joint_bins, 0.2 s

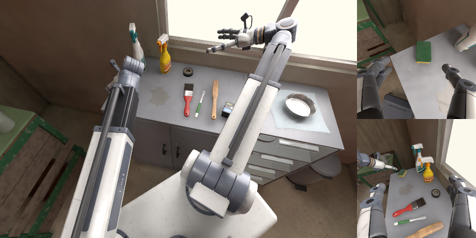R joints 62 102 116 69 -102 16, 478 -502 310, 75 54 -39, 54 -84 -12, 126, tips 0 -75 146, 12 74 147, -12 74 147. L joints -35 95 118 -32 -71 145, 637 -100 144, 61 17 -77, 26 -96 -1, 108, tips 0 63 146, 12 -62 147, -12 -61 147. Torso joints 680. Camera 19 -38 736, 45 -28 -85, -53 -85 0

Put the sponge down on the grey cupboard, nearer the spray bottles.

done
